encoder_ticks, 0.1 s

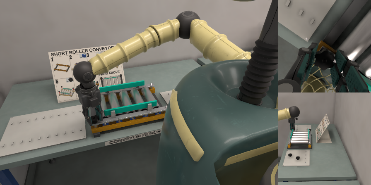R joints 104 -2 78 104 -78 -75 -96, 509 294 96, 0 0 -100, 31 -95 0, 38. Torso joints 604. Base. Camera -157 282 659, 79 -24 -56, -31 -95 -2
3237,2027,2935,3226,1157,1199,956,38,604,0,0,2048

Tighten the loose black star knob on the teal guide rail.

3257,2022,2917,3227,1172,1222,1248,29,604,0,0,2048
